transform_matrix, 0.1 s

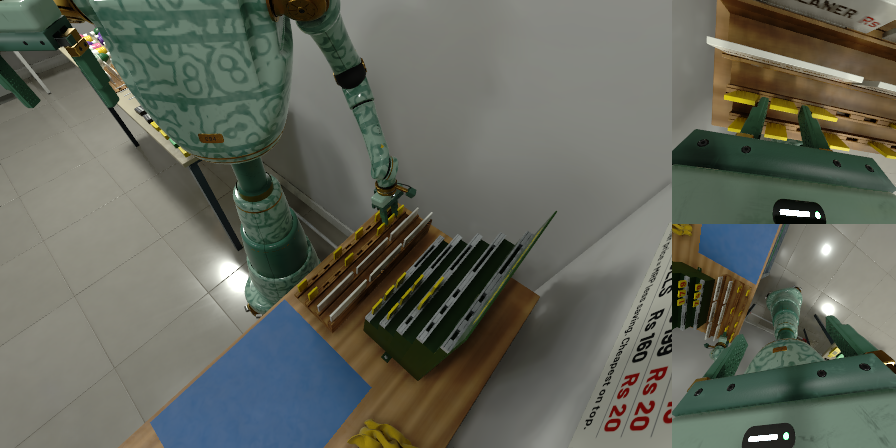R 342 -65 715, 0 0 -100, 0 -100 0, 110. L 81 477 81, 16 18 -97, 74 -67 0, 43. Base. Camera 728 337 959, -57 -4 -82, -3 100 -3
right matrix: 1.000 0.000 -0.001 0.342 0.000 -1.000 0.000 -0.065 -0.001 0.000 -1.000 0.715; gripper: 0.110
left matrix: 0.648 0.744 0.163 0.081 0.722 -0.668 0.178 0.477 0.242 0.002 -0.970 0.081; gripper: 0.043
base: 0.000 0.000 0.000

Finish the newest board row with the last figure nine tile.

right matrix: 1.000 0.000 -0.001 0.342 0.000 -1.000 0.000 -0.065 -0.001 0.000 -1.000 0.714
left matrix: 0.649 0.744 0.161 0.079 0.722 -0.668 0.179 0.477 0.241 0.000 -0.971 0.078
